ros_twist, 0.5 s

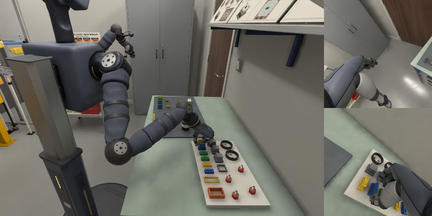R 189 -597 52, 1 0 -100, 37 -93 0, 26, tips 15 18 124, 15 75 126, 6 43 74, -10 41 65, -21 39 59. L 615 70 340, 0 0 -100, -100 0 0, 96, tips 15 12 123, 21 -106 124, 4 -106 125, -13 -107 122, -28 -104 102. Base. Camera -479 -664 572, 82 35 -45, 39 -92 0

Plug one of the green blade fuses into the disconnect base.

right_twist: {linear: {x: 0.044, y: 0.018, z: 0.050}, angular: {x: 0.00, y: 0.00, z: 0.00}}
right_gripper: {position: 0.027}
right_thumb: {thumb_x: 0.000, thumb_y: 0.000, thumb_z: 0.000}
right_index: {index_x: 0.000, index_y: 0.000, index_z: 0.000}
right_middle: {middle_x: 0.000, middle_y: 0.000, middle_z: 0.000}
right_ring: {ring_x: 0.000, ring_y: -0.002, ring_z: 0.002}
right_little: {little_x: 0.000, little_y: 0.000, little_z: 0.000}
left_twist: {linear: {x: 0.000, y: 0.000, z: 0.000}, angular: {x: 0.00, y: 0.00, z: 0.00}}
left_gripper: {position: 0.096}
left_thumb: {thumb_x: 0.000, thumb_y: 0.000, thumb_z: 0.000}
left_index: {index_x: 0.000, index_y: 0.000, index_z: 0.000}
left_middle: {middle_x: 0.000, middle_y: 0.000, middle_z: 0.000}
left_ring: {ring_x: 0.000, ring_y: 0.000, ring_z: 0.000}
left_little: {little_x: 0.000, little_y: 0.000, little_z: 0.000}
cmd_vel: {linear: {x: 0.000, y: 0.000}, angular: {z: 0.000}}
